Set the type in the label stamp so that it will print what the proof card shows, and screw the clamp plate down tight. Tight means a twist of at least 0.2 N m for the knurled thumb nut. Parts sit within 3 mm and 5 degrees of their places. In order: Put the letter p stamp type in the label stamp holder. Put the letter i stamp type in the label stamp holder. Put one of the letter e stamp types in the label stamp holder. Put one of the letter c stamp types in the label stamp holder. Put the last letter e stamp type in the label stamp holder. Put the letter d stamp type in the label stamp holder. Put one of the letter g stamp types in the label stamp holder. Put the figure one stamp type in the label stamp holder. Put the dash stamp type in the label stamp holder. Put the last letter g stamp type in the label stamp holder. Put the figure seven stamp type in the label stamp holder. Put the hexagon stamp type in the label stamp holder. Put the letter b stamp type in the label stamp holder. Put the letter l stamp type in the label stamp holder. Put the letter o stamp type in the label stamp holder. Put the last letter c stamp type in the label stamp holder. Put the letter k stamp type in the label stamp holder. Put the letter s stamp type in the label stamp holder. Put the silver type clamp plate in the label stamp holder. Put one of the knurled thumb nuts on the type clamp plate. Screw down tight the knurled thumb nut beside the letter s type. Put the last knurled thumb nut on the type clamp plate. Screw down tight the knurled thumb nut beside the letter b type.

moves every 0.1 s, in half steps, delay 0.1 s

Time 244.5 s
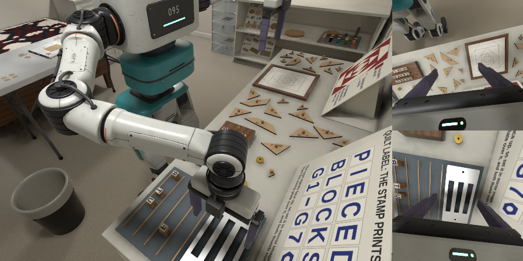C542 R515634311505600499582496442128e443558337 L572589482500600501563499578128e564543551

R499522492500502500500
R500528497
R500530500
R499528502
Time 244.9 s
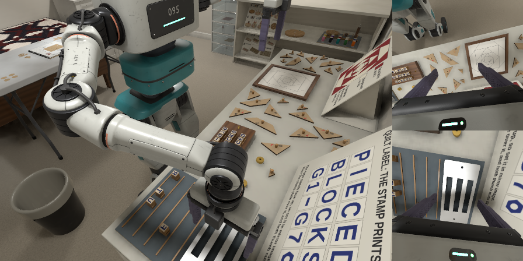C542 R514639309505600500581496442128e444560337 L572589482500600501563499578128e564543551

R500522500
R500516500
hold
R500502500
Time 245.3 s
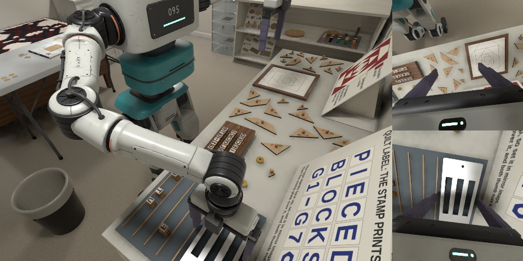C542 R514644309505600499581496442128e444562338 L572589482500600501563499578128e564543551

hold
hold
R500504500
R500508500
R500512500
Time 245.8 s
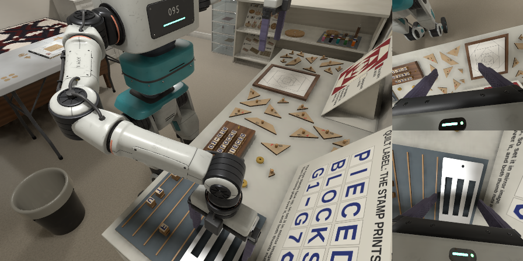C542 R514645309505600499581496442128e444563338 L572589482500600501563499578128e564543551

R501514498
R500514500
R502510501
R500506500
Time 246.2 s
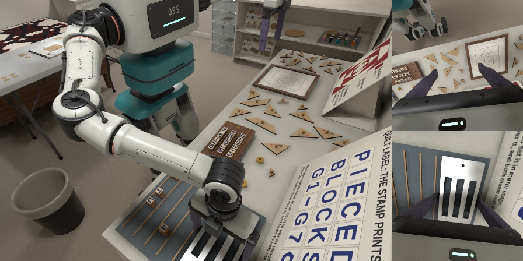C542 R514648309505600499581496442128e445564338 L572589482500600501563499578128e564543551

R500502500
hold
R500500500500500500476
hold
hold
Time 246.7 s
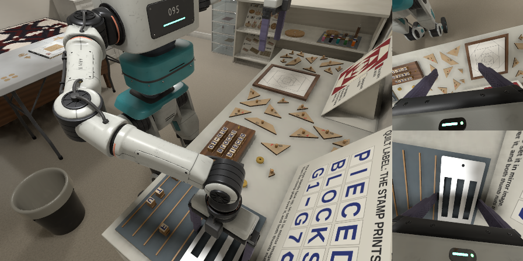C542 R514648309505600499581496442128e445564338 L572589482500600501563499578128e564543551

hold
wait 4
R500492500
R500482500
R502468501
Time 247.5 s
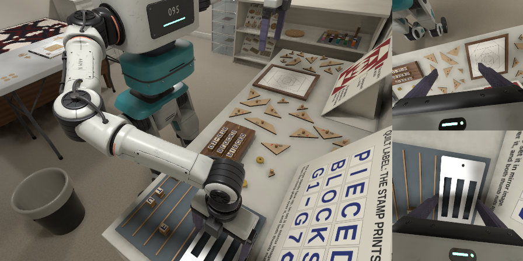C542 R514647309505600499581496442115e445563338 L572589481500600501563499578128e564543551

R500458503
R499452502
R499456502
R502464504
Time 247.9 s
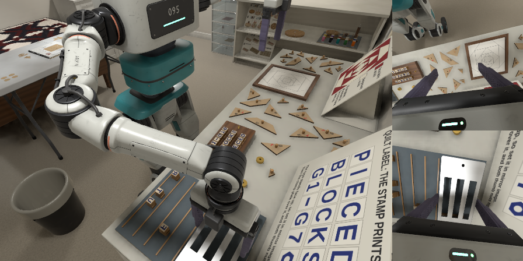C542 R514640309505600499581496442115e443560337 L572589482500600501563499578128e564543551

R502476511
R503488519e497488498
R503498527
R505502535
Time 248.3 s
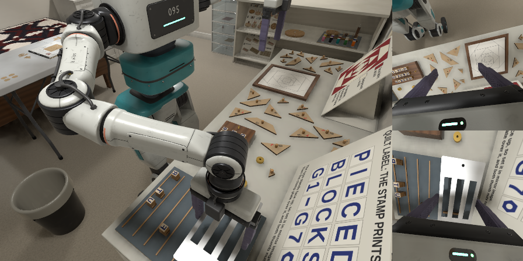C542 R515634312505600499581496442115e443557337 L572589482500600501563499578128e564543551

R506502543500498500500
R505498552
R506498558
R507498563
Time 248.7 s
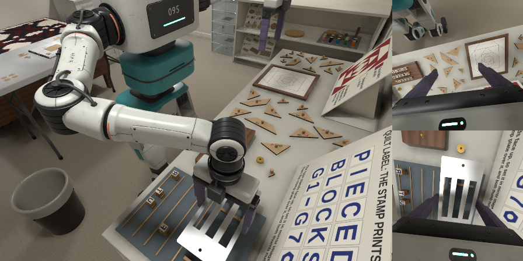C542 R516634321505600499581495442115e441557336 L572589481500600502563499578128e564543551

R507500566502498501500
R510500570
R512500574
R509498577
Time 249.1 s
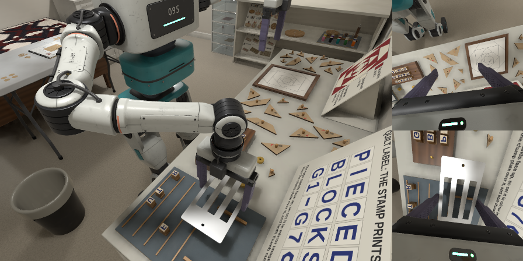C542 R518634336505600499582496443115e442558336 L572589482500600502563499578128e564543551

R509498577
R511500578e524498504
R510500580502498501500
R511500578
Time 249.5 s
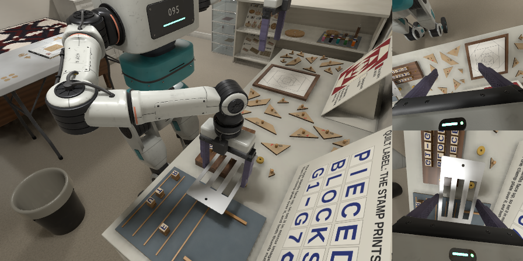C542 R520634353505600499582496443115e446558337 L572589481501600501563499578128e564544551

R512500574
R511502571501498498500
R511500568
R510498566
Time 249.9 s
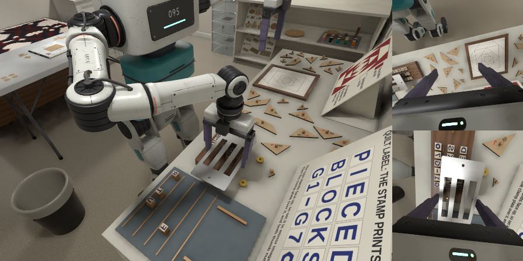C542 R523635370504600499583496444115e453559340 L572589482500600501563499578128e565544551

R509498560
R509498553500498500500
R508498547
R507500539
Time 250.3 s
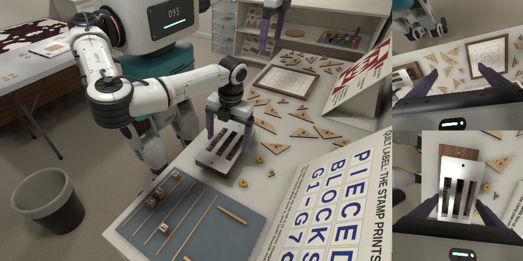C542 R525634385505600499583496445115e462560344 L572589482500600502563499578128e565544551

R504500532
R504502522
R502506514
R500510507
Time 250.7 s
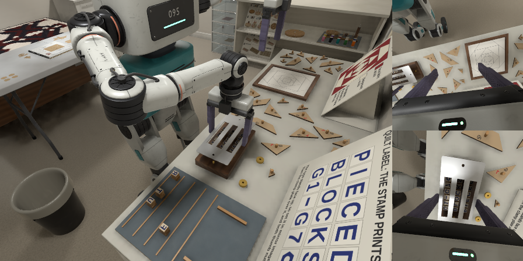C542 R526635391505600499583496445115e465561346 L572589482500600501563499578128e565544551

R500512503
R499516502
R499516502
R500510500
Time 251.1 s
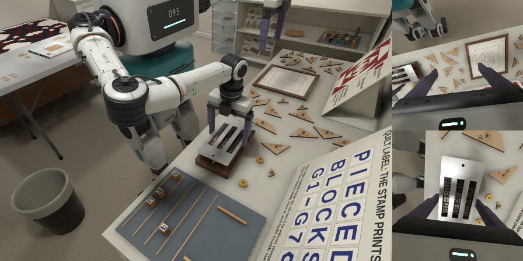C542 R526638392504600499583496445115e466563346 L572589482500600501563499578128e565544551

R500506500
hold
R500500500
hold
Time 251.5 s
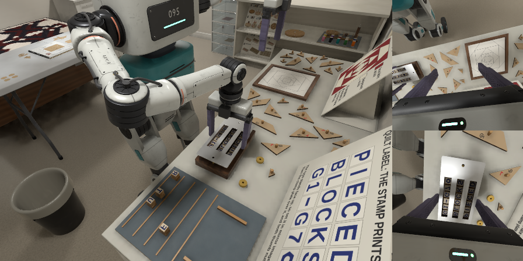C542 R526640392505600499583496445115e466563346 L572589482500600501563499578128e565544551

hold
R500500500
R502504501
hold
R502504501
R500502500500498500500
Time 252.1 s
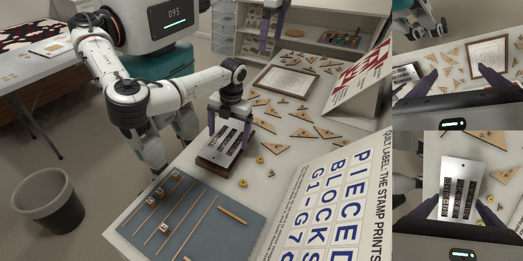C542 R527640392505600499583496445115e466564347 L572589482500600501563499578128e565544551

hold
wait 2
R500500497
R500502497
R500506500
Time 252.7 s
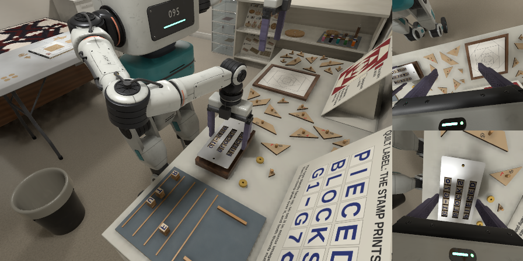C542 R526641392505600499584496445115e466564347 L572589482500600501563499578128e565544551

R500506500
R500508500
hold
hold
R500504500
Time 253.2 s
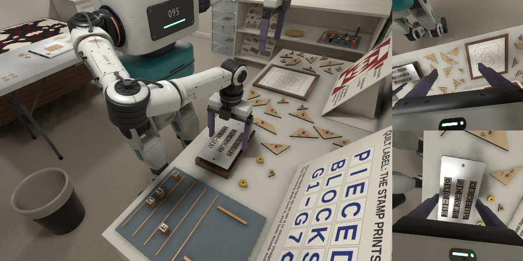C542 R526641392504600499584496445115e466564347 L572589482500600501563499578128e565544551

R500502500
hold
R499502502500502500500
hold
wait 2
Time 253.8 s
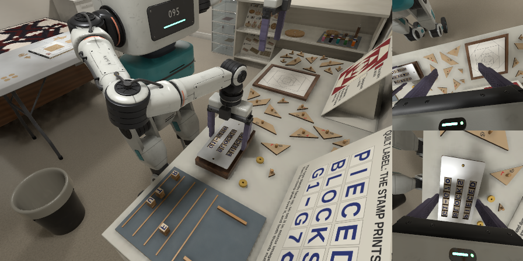C542 R526641392504600499583496445115e466564347 L572589482500600501563499578128e565544551

hold
R502500501
R502498501
R500496500
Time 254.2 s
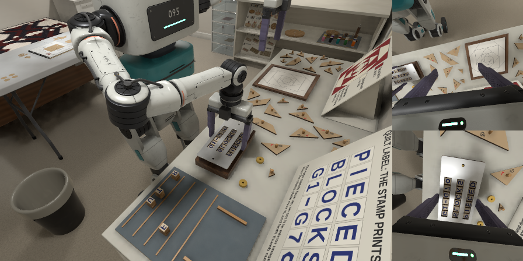C542 R526641392504600499583496445115e466564347 L572589482500600501563499578128e565544551

hold
R500498500
hold
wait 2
R500502500
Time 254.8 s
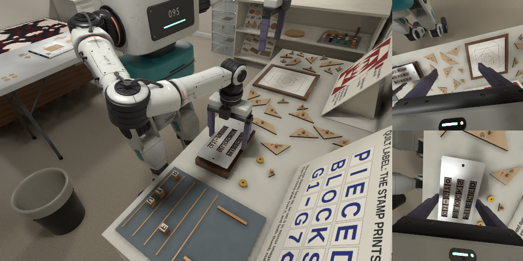C542 R526641392504600499583496445115e466564347 L572589482500600501563499578128e565544551

hold
R500502500
R500502500
R500504500
hold
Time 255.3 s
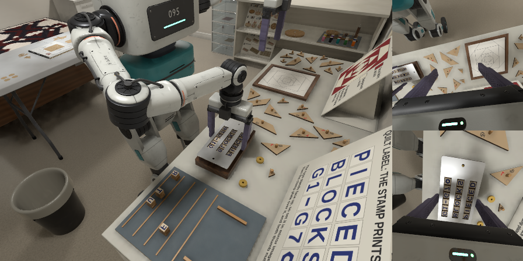C542 R526641392504600499583496445115e466564347 L572589482500600501563499578128e565544551

hold
hold
hold
R501500498
R501502498
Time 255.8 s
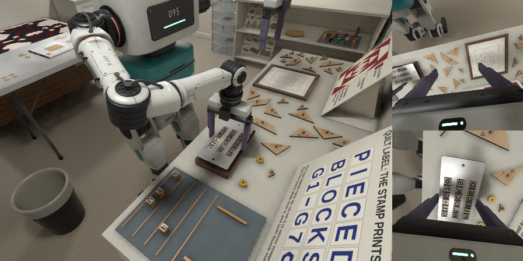C542 R526642392504600499583496445115e466565347 L572589482500600501563499578128e565544551

R500504500
R500504500
R500504500
R500504500
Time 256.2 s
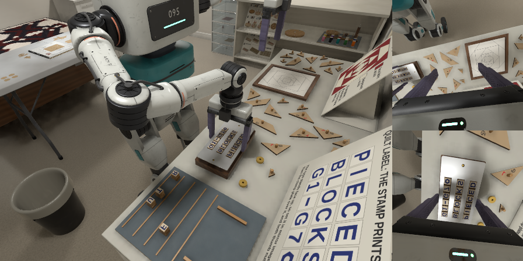C542 R526643392504600499583496445115e466565347 L572589482500600501563499578128e565544551

hold
hold
hold
R502502501
R502504501
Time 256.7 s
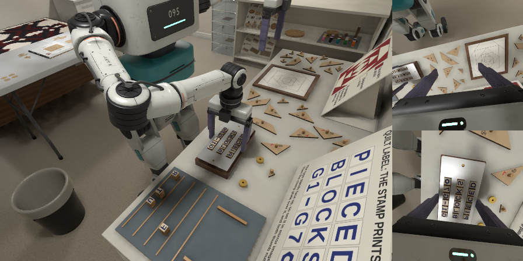C542 R526643392504600499583496445115e466565347 L572589482500600501563499578128e565544551

R500506500
R500506500
R500504500
hold
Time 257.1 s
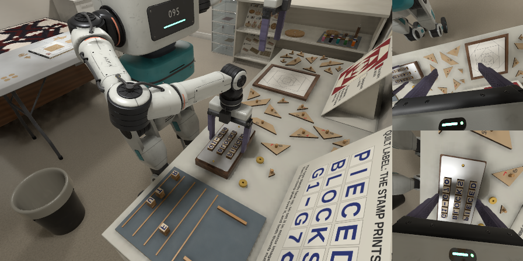C542 R527645392504600499583496445115e466566347 L572589482500600501563499578128e565544551

hold
R500502500500500500514
R500502500500500500509
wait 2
R500504500
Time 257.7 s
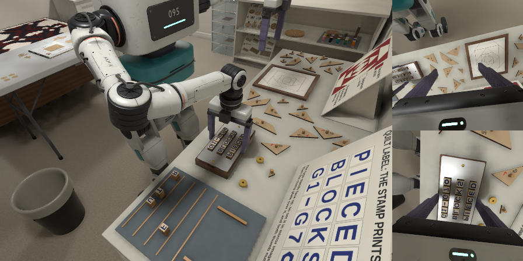C542 R527644392504600499583496445126e466566347 L572589482500600501563499578128e565544551

hold
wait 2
R500494500
R500484500
R500474500
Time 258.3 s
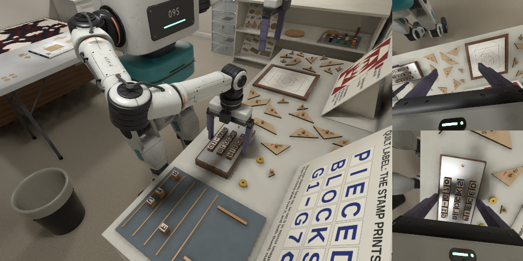C542 R527644392504600499583496445124e466566347 L572589482500600501563499578128e565544551

R500468500500498500500
R501472498500492500500
R504480498500484500500
R508490496500474500500
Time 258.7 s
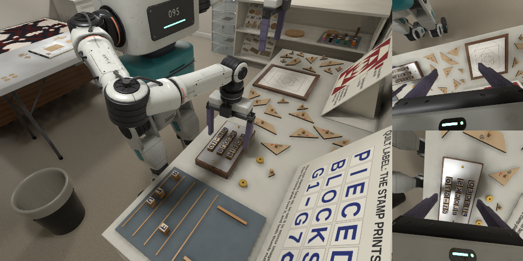C542 R527638392504600500585496447124e466563347 L572589482500600501563499578128e565544551

R511496495500468500460
R512500494500466500460
R515500493500464500460
R516500491500464500500
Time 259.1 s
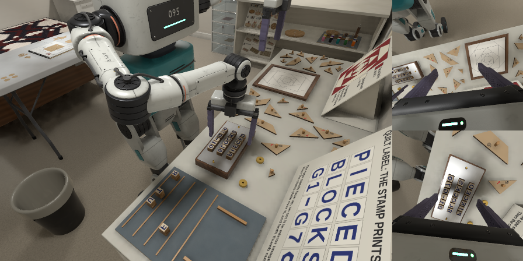C542 R529637391505600501595496468124e467561347 L572589482500600501563499578128e565544551

R520500489500466500460
R522500489500466500460
R522500489498464499460
R522502489498464499460
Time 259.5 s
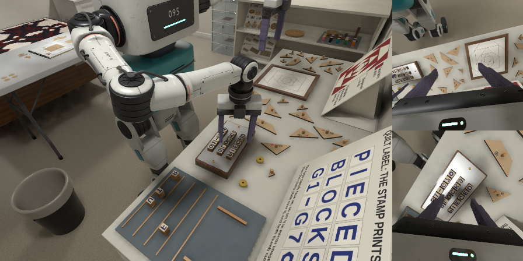C542 R533637389504600502600496495084e469561348 L572589482500600501563499578128e565544551

R524502487500464500460
R524500487500464500466
R525500486500466500500
R525500486500466500500
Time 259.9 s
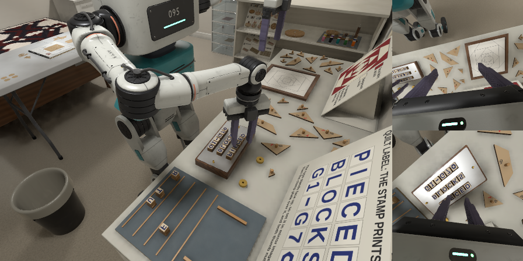C542 R538637387503600503597496523041e472560350 L572589482500600501563499578128e565544551

R525500486500464500500
R525500486500464500500
R524500487498464499500
R524500487500464497500
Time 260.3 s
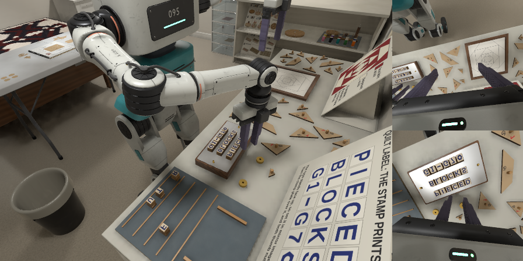C542 R544637384502600504587496549033e475560352 L572589482500600501563499578128e565544551

R522500489501464498500
R521500490500466500500
R520500489500466500500
R519500491500464500500
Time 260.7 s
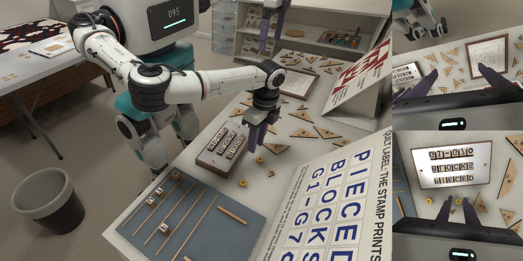C542 R548637382501600505571496571033e477559355 L572589481500600501563499578128e565544551

R517498493498464499500
R515498493498464499500
R512502494500466500500
R508506496500472500500
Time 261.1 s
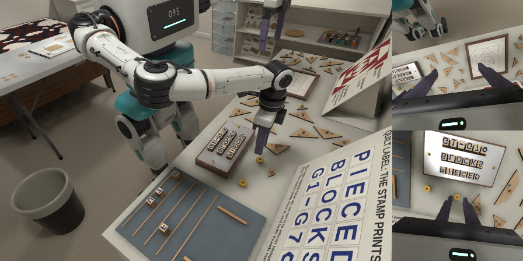C542 R552637380500600504548496588033e480559357 L572589482500600501563499578128e565544551

R504512498500480500500
R501520498
R501528498
R500532500
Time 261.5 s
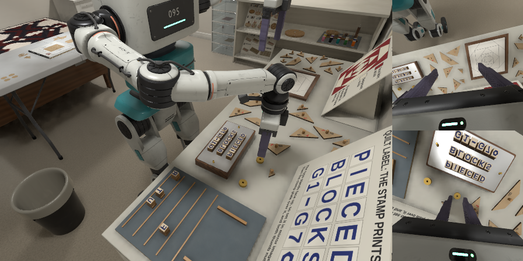C542 R553639380499600505534496594033e481560358 L572589482500600501563499578128e565544551

R502534501
R500532500
R498530499
R500522500
